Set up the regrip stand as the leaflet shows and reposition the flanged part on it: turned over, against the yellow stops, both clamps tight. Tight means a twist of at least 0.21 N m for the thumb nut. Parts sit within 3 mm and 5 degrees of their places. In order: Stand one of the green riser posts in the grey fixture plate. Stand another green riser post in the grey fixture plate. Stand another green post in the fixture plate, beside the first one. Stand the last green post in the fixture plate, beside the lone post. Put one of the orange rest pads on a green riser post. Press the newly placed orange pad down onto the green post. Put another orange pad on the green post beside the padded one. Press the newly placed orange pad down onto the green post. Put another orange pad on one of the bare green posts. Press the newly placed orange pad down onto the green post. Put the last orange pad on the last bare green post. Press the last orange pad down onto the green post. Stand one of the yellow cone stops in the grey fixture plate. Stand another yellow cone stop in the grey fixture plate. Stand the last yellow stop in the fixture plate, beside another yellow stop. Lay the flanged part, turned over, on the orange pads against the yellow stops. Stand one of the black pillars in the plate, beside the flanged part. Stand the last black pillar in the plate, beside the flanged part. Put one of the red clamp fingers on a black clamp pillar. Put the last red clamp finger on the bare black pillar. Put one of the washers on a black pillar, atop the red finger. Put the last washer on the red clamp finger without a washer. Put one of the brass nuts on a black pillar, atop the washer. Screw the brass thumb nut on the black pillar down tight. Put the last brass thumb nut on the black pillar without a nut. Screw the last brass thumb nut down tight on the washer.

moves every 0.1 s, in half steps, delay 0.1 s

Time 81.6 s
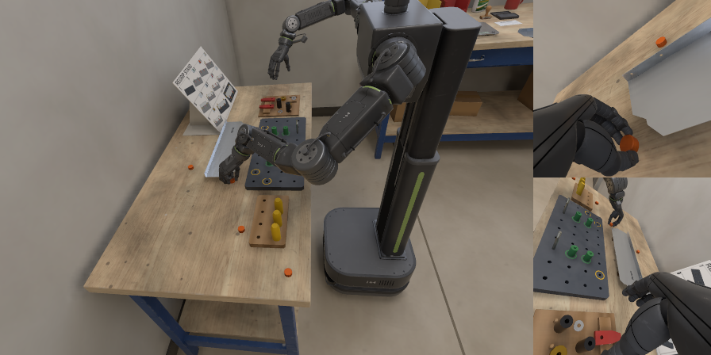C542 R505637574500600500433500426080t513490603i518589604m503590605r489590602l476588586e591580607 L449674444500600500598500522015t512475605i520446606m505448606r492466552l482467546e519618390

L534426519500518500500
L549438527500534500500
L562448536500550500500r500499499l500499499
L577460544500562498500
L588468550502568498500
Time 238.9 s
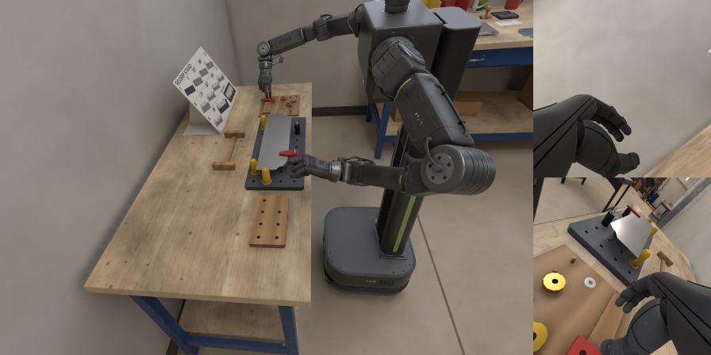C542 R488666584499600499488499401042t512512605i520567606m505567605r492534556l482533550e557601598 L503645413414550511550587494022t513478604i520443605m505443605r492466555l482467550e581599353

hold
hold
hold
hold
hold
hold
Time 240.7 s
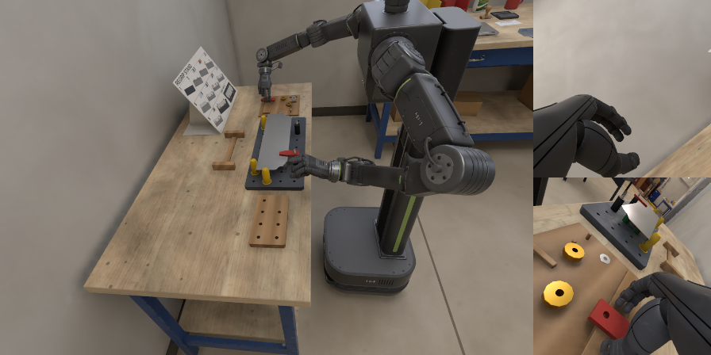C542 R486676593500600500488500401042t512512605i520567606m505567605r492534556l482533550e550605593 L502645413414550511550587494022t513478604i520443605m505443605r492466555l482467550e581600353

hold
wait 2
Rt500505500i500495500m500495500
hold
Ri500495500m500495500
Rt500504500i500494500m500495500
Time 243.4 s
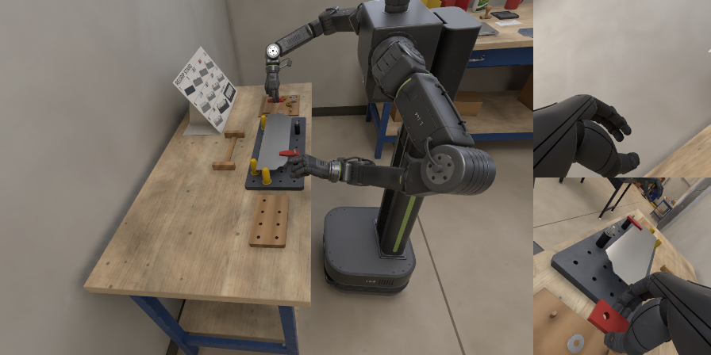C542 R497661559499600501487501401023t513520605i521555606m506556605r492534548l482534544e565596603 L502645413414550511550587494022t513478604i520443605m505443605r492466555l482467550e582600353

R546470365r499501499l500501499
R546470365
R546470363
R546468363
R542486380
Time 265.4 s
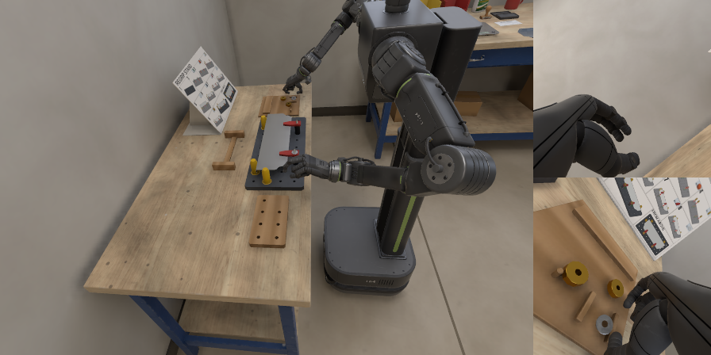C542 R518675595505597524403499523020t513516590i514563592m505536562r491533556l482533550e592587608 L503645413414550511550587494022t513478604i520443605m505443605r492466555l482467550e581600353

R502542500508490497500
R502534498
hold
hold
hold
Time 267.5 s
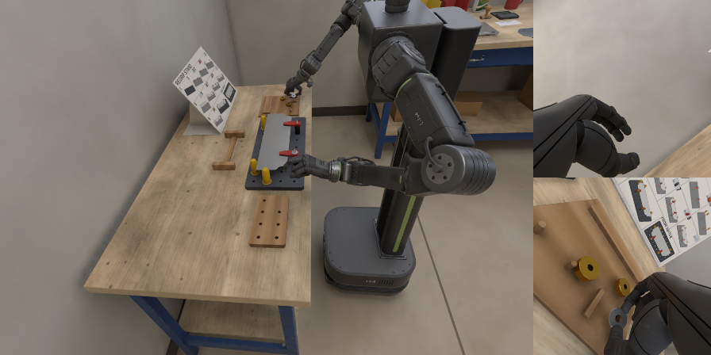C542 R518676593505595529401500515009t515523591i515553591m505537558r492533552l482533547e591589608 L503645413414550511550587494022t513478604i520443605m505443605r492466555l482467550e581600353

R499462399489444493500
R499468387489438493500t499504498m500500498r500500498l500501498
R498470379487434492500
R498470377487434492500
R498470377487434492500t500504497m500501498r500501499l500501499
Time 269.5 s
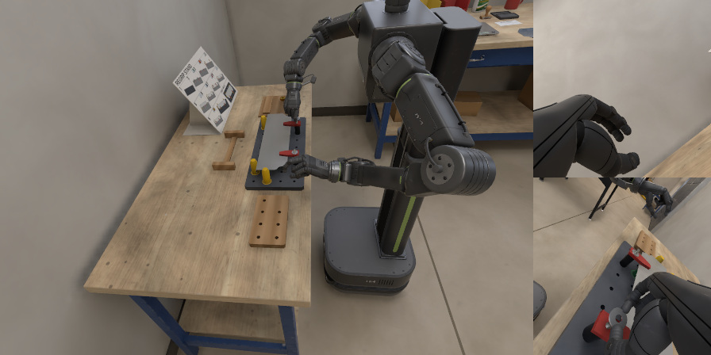C542 R515661512500600500479500402009t515524591i515553592m505538553r492536547l482535543e557605597 L503645413414550511550587494022t513478604i520443605m505443605r492466555l482467550e582600353

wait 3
R502498502
hold
R502498502
hold
hold
R502500500504500497500
R502502500509500493500
R500502502511500491500
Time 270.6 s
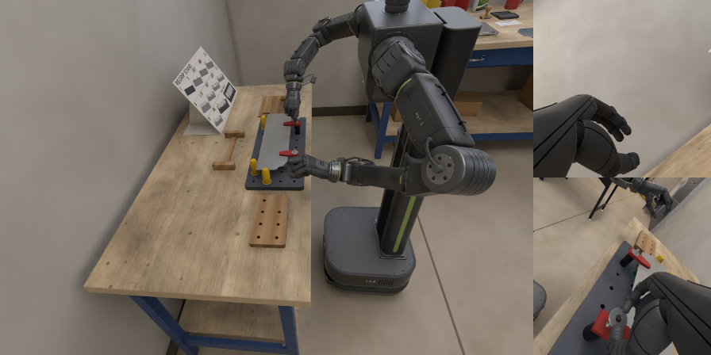C542 R515661513500600500478500402009t515524591i515553592m505538553r492536547l482535543e557605597 L502645413414550511550587494022t513478604i520443605m505443605r492466555l482467550e582600353

R500502502513500492500
R500502500513500492500
R502502500513500492500
R500502500509500493500
Re486494496
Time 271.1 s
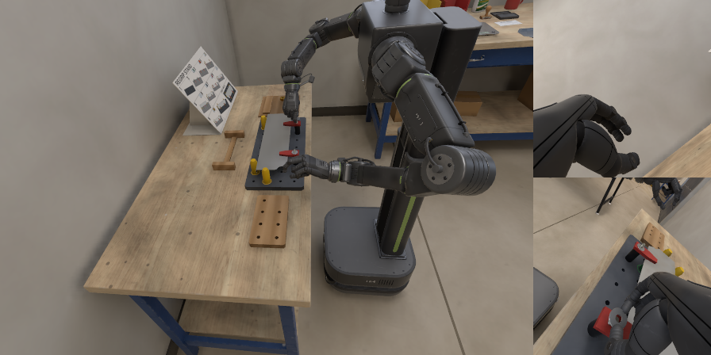C542 R515662513506599509479511403009t515524591i515553592m505538553r492536547l482535543e553605594 L502645413414550511550587494022t513478604i520443605m505443605r492466555l482467550e582600353

hold
hold
hold
hold
R504500501
R504502501
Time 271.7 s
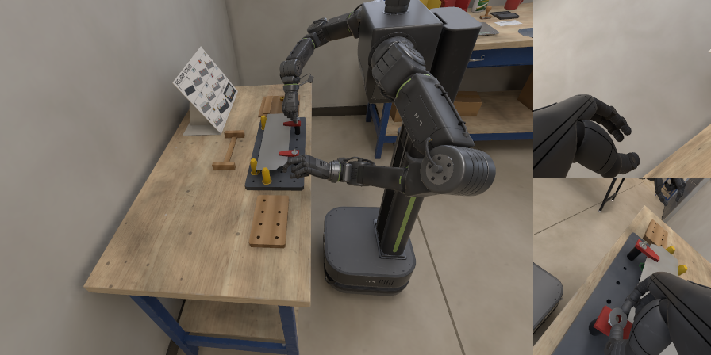C542 R515662513508599511479513403009t515524591i515553592m505538553r492536547l482535543e551604594 L502645413414550511550587494022t513478604i520443605m505443605r492466555l482467550e581600353

R504504501
R504506501
R502510500
R502512502
R502516502t499504497i501495499
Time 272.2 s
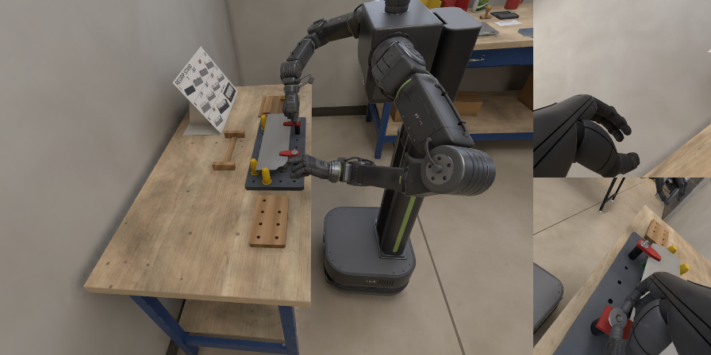C542 R515663513508599511479513403009t515524591i515553592m505538553r492536547l482535543e552605594 L502645413414550511550587494022t513478604i520443605m505443605r492466555l482467550e581600353

R504518501
Rt500503500i501495499
R502508500
Rt501502501
Rt500502500i500496499
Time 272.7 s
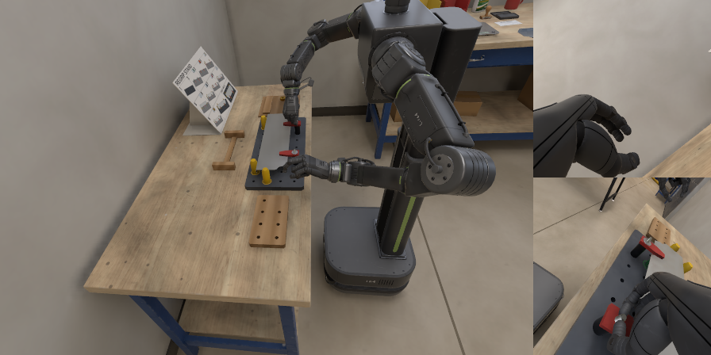C542 R515666513508599511479513403001t514528589i516548591m505538553r492536547l482535543e552606593 L502645413414550511550587494022t513478604i520443605m505443605r492466555l482467550e581600353

Rt500503500
Rt500503499i500495498
Ri501495498
hold
hold
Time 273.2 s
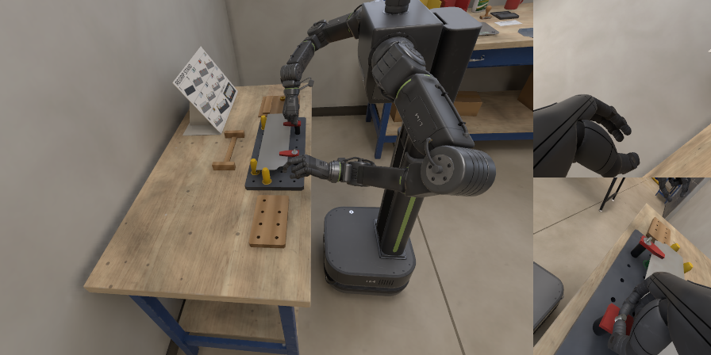C542 R515666513508599511479513403000t515530589i516547591m505538553r492536547l482535543e552606593 L502645413414550511550587494022t513478604i520443605m505443605r492466555l482467550e581600353

hold
Le531514508
Le564530518
Le589540528
Le594546538
Ri500497499 L506500497500500498500e590538540
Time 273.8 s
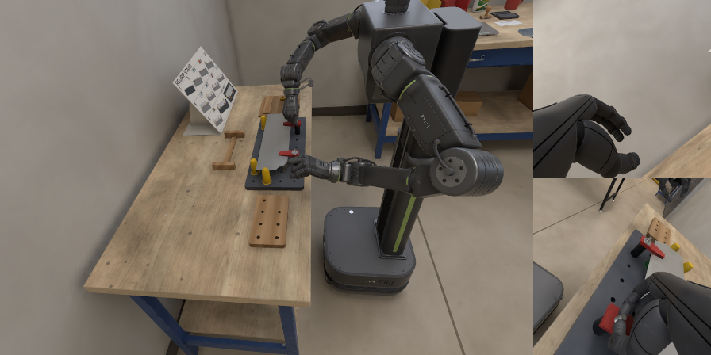C542 R515666513508599511479513403000t515529589i516547591m505538553r492536547l482535543e552606593 L502645413414550511550587494022t513478604i520443605m505443605r492466555l482467550e589603355

Rt500501500i500499500 L519504476501494490500e579508528
Rt500499500i500501500 L534508454503488478500e623506558
Rt500498500i500501500 L547512432504482468500e680528622
Rt500497500i500502500 L557516417503478462500e695544673
R504498502t500497500i500503500 L556518425502480466500e649538661
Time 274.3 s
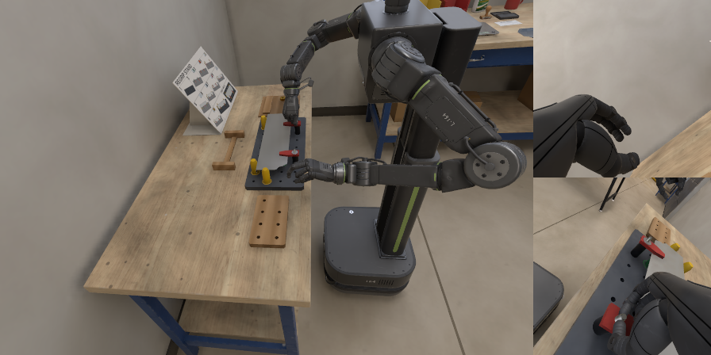C542 R515666513508599511479513403001t514529589i516548591m505538553r492536547l482535543e552606593 L506647407419558508558581498022t513478604i520443605m505443605r492466555l482467550e612608367

Rt500494501i499508500m500500502r500500501l500500501 L547518446503484474500e588522614
Rt499489501i498515500m500499505r500499503l500499503 L533516462503488480500e547512573
Rt499491501m500500505r500498506l501498505 L524516469502490484500e530508550
Ri498510500m500500505l500499503 L522516473502492484500e523506539
Ri500503500m500500504 L522514473502492486500e518504533
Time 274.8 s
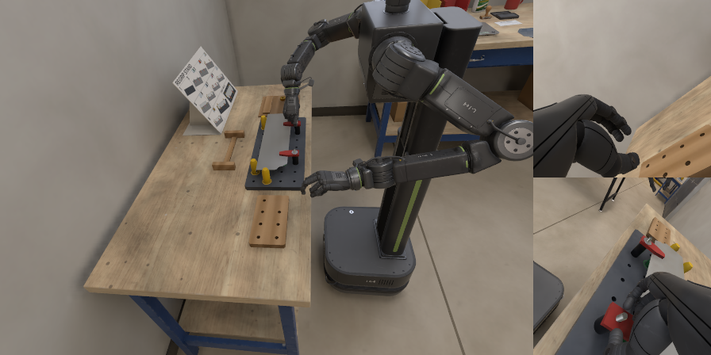C542 R515666513508599511479513403016t514520590i514559591m505537556r492535549l481534544e552606593 L515650396431572501572569506022t513478604i520443605m505443605r492466555l482467550e633614390

R502492500i500499501m500499504r500500503l500500501 L524516473502490484500e516502530
R502476500l501499503 L528522471502488482500e514502530
R502460500m500500501 L532532470503488476500e514502530
R502448500i500499500 L534538468503486474500e513502528
R506440515498498500500 L541552467504484468500e509504525
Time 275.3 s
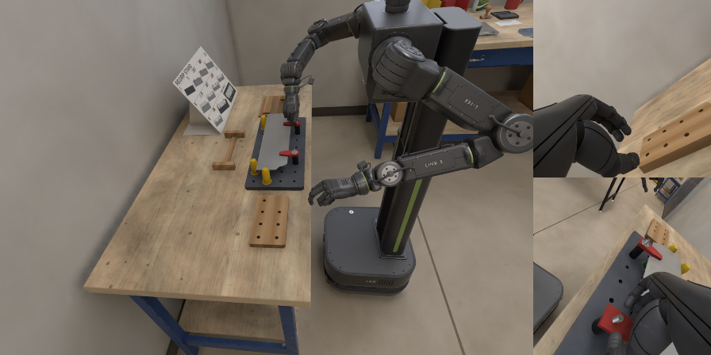C542 R515664513508599511479513403021t513516590i514563592m505536562r492534555l482533549e552605594 L520654390439580497579560513022t513478604i520443605m505443605r492466555l482467550e636614397

R515430540498494502500 L547570466505480462500
R529436572496490501500 L553588467504478456500
R541456602494486503500 L554600471504476454500
R549478621492486503500 L552600474504476456500
R552490630491484505500 L545590480505478460500
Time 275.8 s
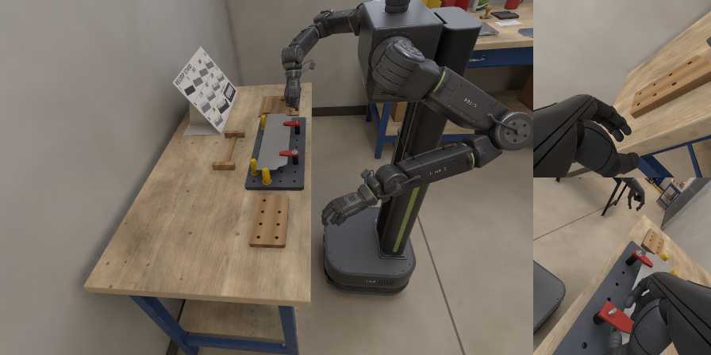C542 R519651523506599510483510402020t513516590i514563592m505537562r492534555l482532550e561597601 L530671382465593493589536527022t513478604i520443605m505443605r492466555l482467550e637616401

R555496632492482503500 L534566484504482470500
R555496632492482503500 L521538491
R562502629492482503500
R568508626491482505500
R579516619493480505500 L500502498500500498500
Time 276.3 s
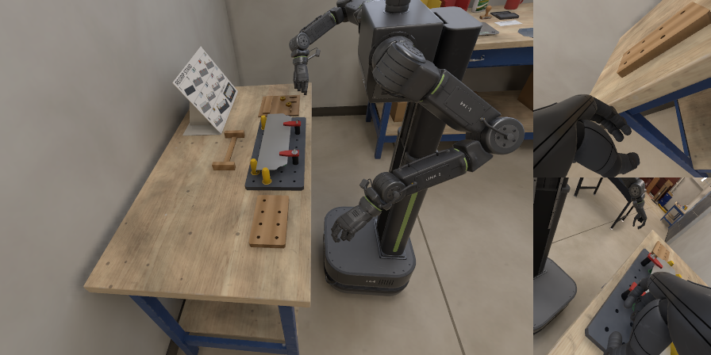C542 R529650549502600503495504400020t513516590i514563592m505537562r492534555l482532550e587585608 L537683379483598493591518537022t513478604i520443605m505443605r492466555l482467550e635621405

R589526610496476503500
R597534595498474502500
R606544582500472500500e560468488
R612552569500470498500
R616560557500470498500
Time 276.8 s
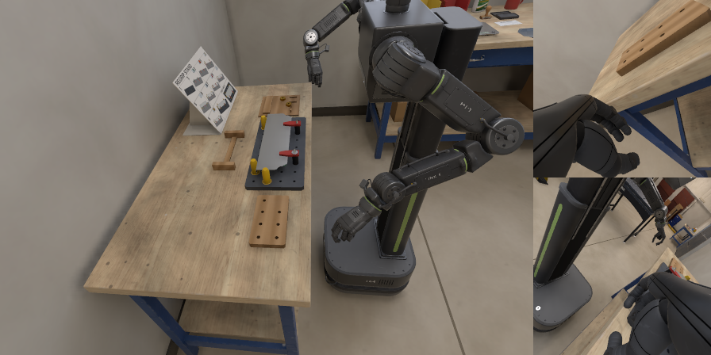C542 R547655571499600500511500401020t513516590i514563592m505537562r492534555l482532550e604575607 L537684379484598493591517538022t513478604i520443605m505443605r492466555l482467550e635621404

R617568544500470498500
R613578529502468498500
R607590514502468498500
R595600496502470498500
R579608478500472498500
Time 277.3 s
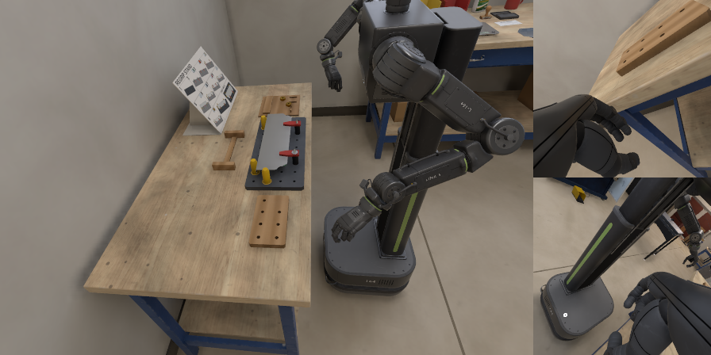C542 R570670579499600499532500405020t513516590i514563592m505537562r492534555l482532550e609572606 L538684379484598493591517537022t513478604i520443605m505443605r492466555l482467550e635621404

R564614460500474498500
R549616446502476500500
R539618436502476500500
R529616431502478500500
R526616427500478500500
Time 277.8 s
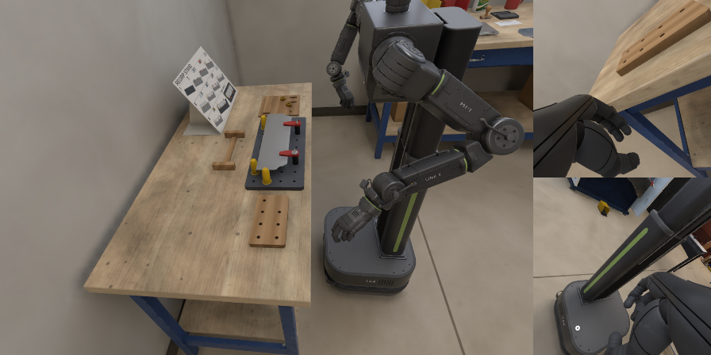C542 R583694572500600500549500413020t513516590i514563592m505537562r492534555l482532550e598585608 L538684379484598493591517537022t513478604i520443605m505443605r492466555l482467550e635621404

R524616424500480500500e422612476
R522614422500480500500
R519612420500480500500
R517608414500480502500
R512604407500484502500
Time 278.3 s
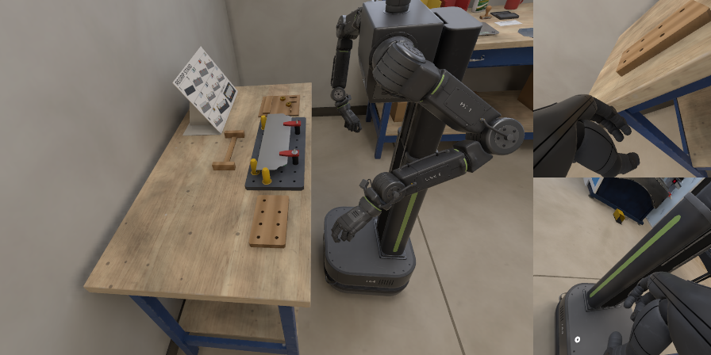C542 R588718557500600500561499421020t513516590i514563592m505537562r492534555l482532550e583608603 L537684379484598493591517537022t513478604i520443605m505443605r492466555l482467550e635621404

R509598400
R503594396
R500588391e463596409
R496580393
R495568402
